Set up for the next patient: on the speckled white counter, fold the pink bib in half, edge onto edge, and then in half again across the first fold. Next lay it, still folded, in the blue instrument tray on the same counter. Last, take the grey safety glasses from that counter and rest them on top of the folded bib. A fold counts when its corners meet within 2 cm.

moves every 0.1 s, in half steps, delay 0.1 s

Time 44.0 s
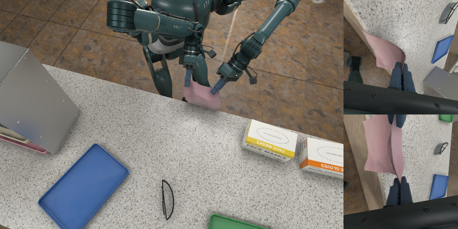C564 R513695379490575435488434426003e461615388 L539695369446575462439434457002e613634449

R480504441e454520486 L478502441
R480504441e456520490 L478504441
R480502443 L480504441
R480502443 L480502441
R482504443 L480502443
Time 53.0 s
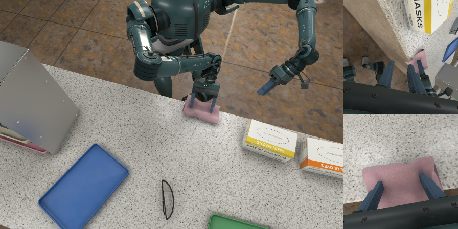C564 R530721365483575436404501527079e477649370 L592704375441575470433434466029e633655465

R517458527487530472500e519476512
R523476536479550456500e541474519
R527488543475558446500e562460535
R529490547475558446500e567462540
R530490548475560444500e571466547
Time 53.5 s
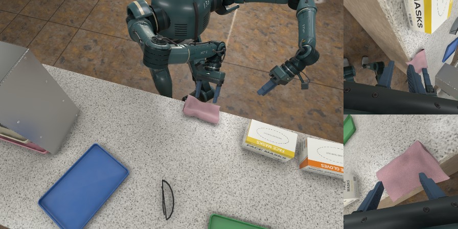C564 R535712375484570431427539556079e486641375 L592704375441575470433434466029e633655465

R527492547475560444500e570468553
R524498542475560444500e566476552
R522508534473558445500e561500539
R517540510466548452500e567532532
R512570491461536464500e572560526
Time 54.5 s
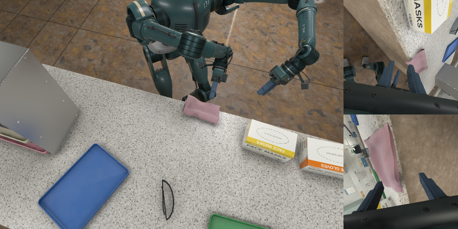C564 R543725382474548416515588546079e515648391 L592704375441575470433434466029e633655465

hold
R497500488
R493500477
R490500465
R488500460
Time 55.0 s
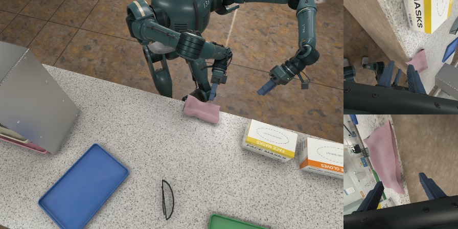C564 R542725380475548416514588546079e514648390 L592704375441575470433434466029e633655465

R488500456
R488500458
R491500463
R494500473500500500487
R497498486
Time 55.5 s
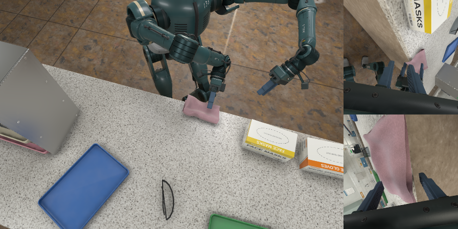C564 R539725368475548416514588546078e508646385 L592704375441575470433434466029e633655465

R499494496500500500479
R500494502
R501494504500500500483
R501494504
R501494504500500500483
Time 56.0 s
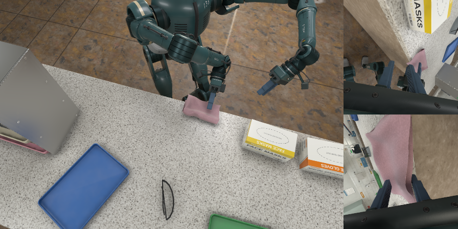C564 R539724368475548416514588546044e507646385 L592704375441575470433434466029e633655465

R501494504
R501494504500500500482
R501494504
R500492500498500500482
R500494502
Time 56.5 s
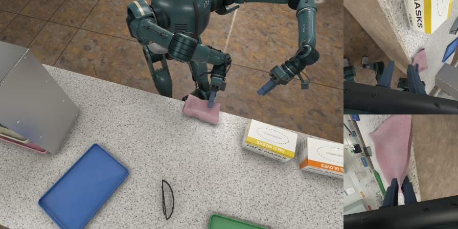C564 R540722369475548416514588546009e507645385 L592704375441575470433434466029e633655465

R500494502
hold
R500498502
hold
R500500500
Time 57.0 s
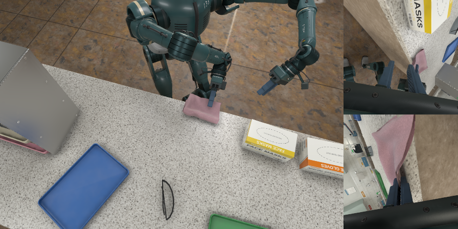C564 R540721369475548416514588546004e507644386 L592704375441575470433434466029e633655465

hold
hold
hold
R500484498
R499464494e486472503
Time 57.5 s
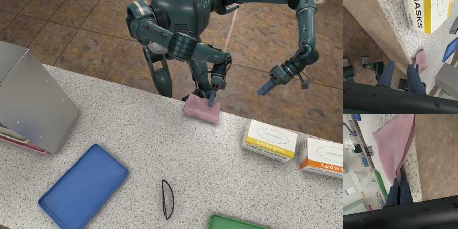C564 R540720369475548416514588546004e507644386 L592704375441575470433434466029e633655465

R498440490e475454506
R495424487
R485418481
R475418473500502500500
R454430463500506500500
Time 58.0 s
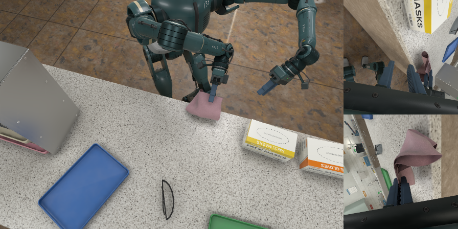C564 R537702365475548416514588546004e498632386 L592704375441575470433434466029e633655465

R435442452502510500500
R421456443502510500500e409468489
R414466440502510500500e406474491
R412470441502510500500
R412470441502510500500
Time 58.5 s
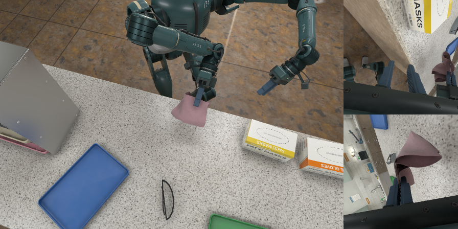C564 R521690353469550419518587546004e476623383 L592703375441575470433434466029e633655465

R412470441502510500500
R412470441502510500500e409498507
R412470441500510500500e414500512
R414472440500510500500e413518504
R414478440502510500500e411540496
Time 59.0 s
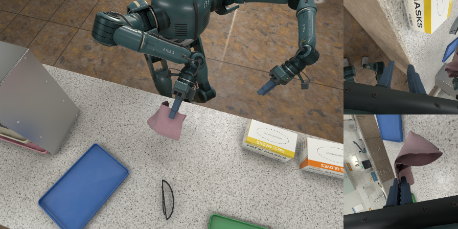C564 R495681335462551423523586546004e450622383 L592704375441575470433434466029e633655465

R413484436502510500500e414554493
R413490434500510500500e421560496
R415498434500510500500e429570494
R415504434500508500500e438566498
R412510432500508500500e447560502
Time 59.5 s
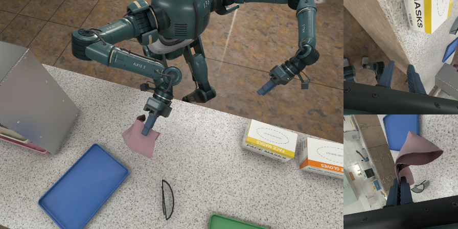C564 R471678317455553428528585545004e428636382 L592704375441575470433434466029e633655465

R416512431498508500500e458550506
R416514431500508500500e466544506
R417514433500508500500e476536504
R417512433500508498500e482532502
R418514431500506498500e489530498
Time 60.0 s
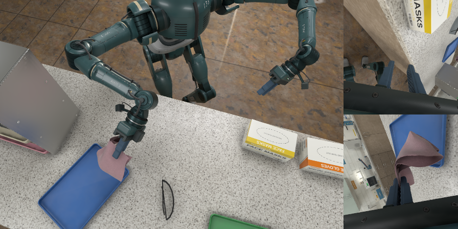C564 R450681301450554432531584544004e417650382 L592703375441575470433434466029e633655465

R418514431500506498500
R416514431498508500500
R418512433498508500500
R422512432500506500500
R427512435500506498500
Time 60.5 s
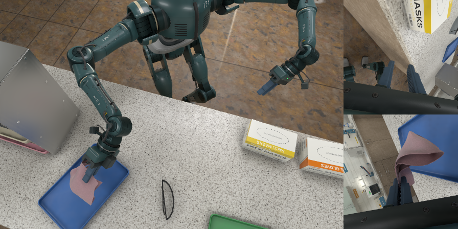C564 R425686280445554436535584541004e417655381 L592704375441575470433434466029e633655465

R447508451498504499500e528500481
R468504468498502499500
R488500484
hold
R504498499500500500500
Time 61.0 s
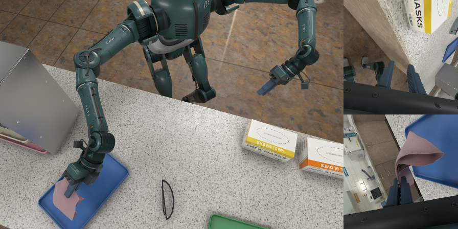C564 R414688271444554438536584540004e423656377 L592704375441575470433434466029e633655465

hold
hold
hold
R489506507
R473514517
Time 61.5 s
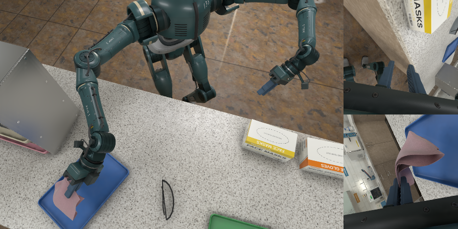C564 R414688271443554438536584540004e423656377 L592704375441575470433434466029e633655465

R453524529
R441532538498500500500
R434536542
R436538542498500500500
R456542533
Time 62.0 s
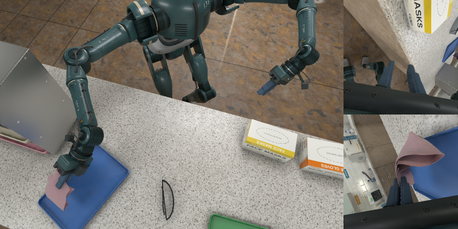C564 R402694279443553437536585539004e411661385 L592704375441575470433434466029e633656465

R480548521
R502550508
R517548502502502500500
R534536496505500497500
R542524494507500494500
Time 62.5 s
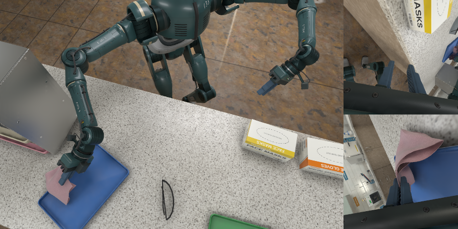C564 R398708284443553438536585539004e406665389 L592704375441575470433434466029e633655465

R545518491506500492500
R545520491508500492500
R543520492508500492500
R544520494508500492500
R540520497510500491500
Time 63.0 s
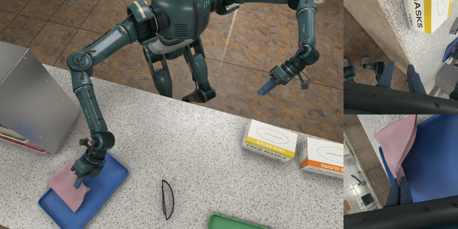C564 R409712282447561441541580545004e412664383 L592704375441575470433434466029e633655465

R537518500512500489500
R539518499511500487500
R537520500512500489500
R533518500512500489500
R529516501510500489500
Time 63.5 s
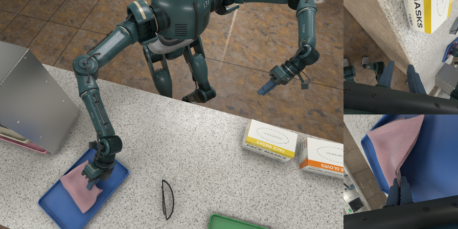C564 R420718281453572448548570553004e418664378 L592704375441575470433434466029e633655465

R516512500507500494500
hold
hold
hold
hold
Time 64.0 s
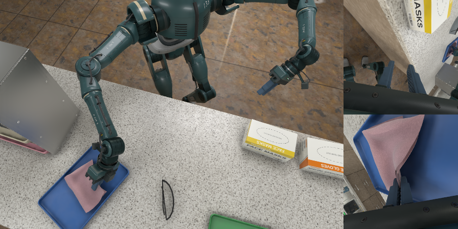C564 R423719281455575451551566555004e421664377 L592703375441575470433434466029e633655465

R497508503
R495510503502500500510
R492508500502500500508
R490500494502500500516
R490492492
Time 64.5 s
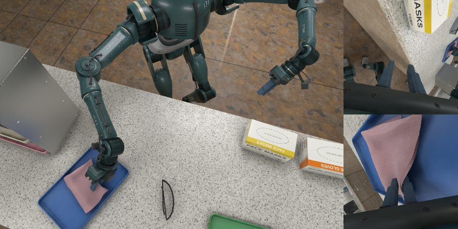C564 R423720281455575451551566556012e421665377 L592704375441575470433434466029e633656465

R495490495500500500512
R505494505
R514496515
R522496526
R528496530500500500505
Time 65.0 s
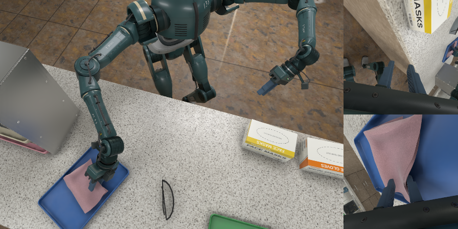C564 R424719283456575452551566556027e420664377 L592704375441575470433434466029e633655465

R527492529
R525484527500500500507e488484511
R522462524e490478511
R519444520502498501506e492484508
R517452510509482510500e495488505
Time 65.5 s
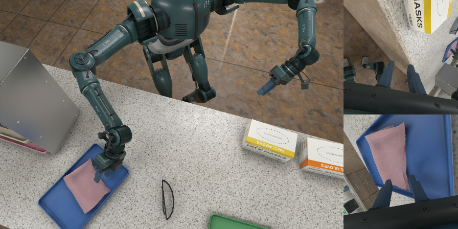C564 R430712290456575451550566556043e416661380 L592704375441575470433434466029e633655465

R516470500518462523506
R515484494525450529500
R513488493526444533505
R511492493527442535500
R511492493529442534506
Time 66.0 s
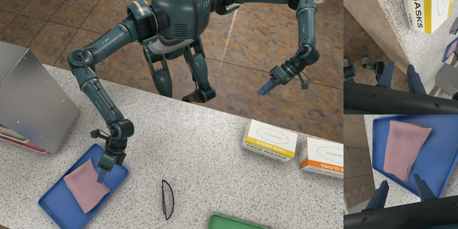C564 R434706290458574448508560580056e416659381 L592704375441575470433434466029e633655465

R513492493529442534500
R513494493527440535506e504486499
R512496491529440534500
R512494491529442534505
R515494492527442535500
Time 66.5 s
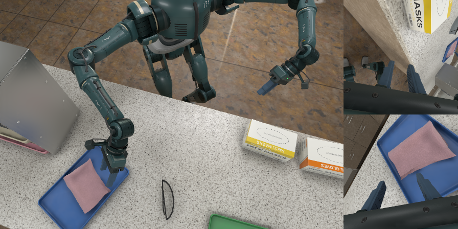C564 R438704288463576446447531579072e417656381 L592703375441575470433434466029e633655465

R513494493526444533503
R509494496523454527500
R507496496515468519500
R505498497506482509500
hold
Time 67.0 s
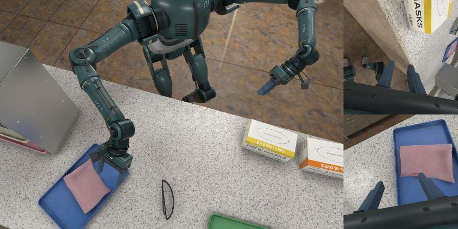C564 R440702286467577446415500553076e419655380 L592704375441575470433434466029e633655465

R500500500500500500500
hold
R498502500500502500495
R491512498500506500500
R484522493502512500491
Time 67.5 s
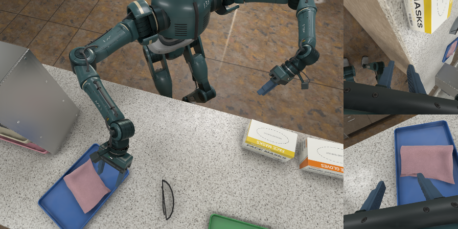C564 R440703286467577446415500553071e419655380 L592704375441575470433434466029e633655465

R475536489502520500500
R467546489502526500490
R462550488501526498500
R465548490500526498500
R476540493500518500500
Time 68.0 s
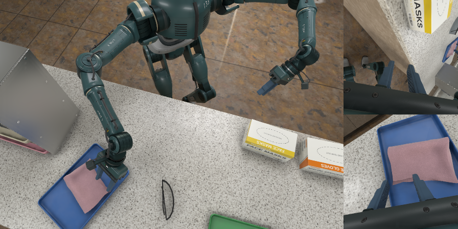C564 R432714283457579455428500569052e424658376 L592704375441575470433434466029e633655465

R487530497500510500500 L500500500
R496524499500504500500
R500522498
R500522500
R500520500500500500497
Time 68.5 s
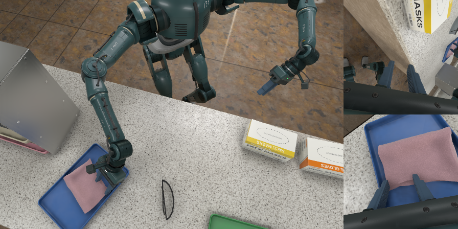C564 R430721283454578458433500574052e427662374 L592703375441575470433434466029e633655465

hold
hold
hold
hold
hold
